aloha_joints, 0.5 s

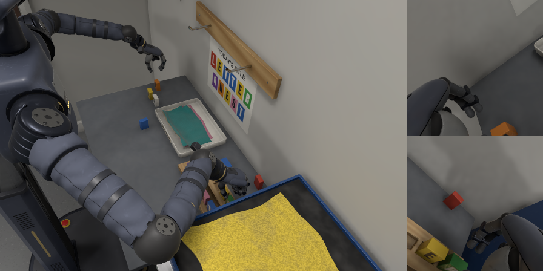R joints 59 58 -87 107 27 -60 64, 540 -294 120, 2 -17 -99, 100 1 2, 31, tips 15 24 124, 24 70 126, 7 70 125, -10 40 66, -22 39 59. L joints 17 71 -33 92 56 -41 24, 521 475 121, 0 0 -100, -100 -5 0, 32, tips 15 -23 124, 24 -71 125, 6 -71 126, -10 -40 66, -21 -39 59. Torso joints 744. Base. Camera 179 -794 1011, 30 63 -72, 92 -40 4
[0.291, 1.238, -0.575, 1.612, 0.978, -0.718, 0.418, 0.34, 0.015, -0.023, 0.124, 0.024, -0.071, 0.125, 0.006, -0.071, 0.126, -0.010, -0.040, 0.066, -0.021, -0.039, 0.059, 1.037, 1.019, -1.510, 1.867, 0.476, -1.056, 1.119, 0.32, 0.015, 0.024, 0.124, 0.024, 0.070, 0.126, 0.007, 0.070, 0.125, -0.010, 0.040, 0.066, -0.022, 0.039, 0.059, 0.744, 0.000, 0.000, 0.000]

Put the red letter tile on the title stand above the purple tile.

[0.292, 1.239, -0.575, 1.614, 0.979, -0.718, 0.419, 0.33, 0.015, -0.023, 0.124, 0.024, -0.071, 0.125, 0.006, -0.071, 0.126, -0.010, -0.040, 0.065, -0.021, -0.039, 0.059, 1.051, 1.023, -1.518, 1.874, 0.486, -1.060, 1.119, 0.39, 0.015, 0.016, 0.126, 0.023, 0.081, 0.128, 0.005, 0.062, 0.121, -0.010, 0.040, 0.066, -0.021, 0.039, 0.059, 0.744, 0.000, 0.000, 0.000]
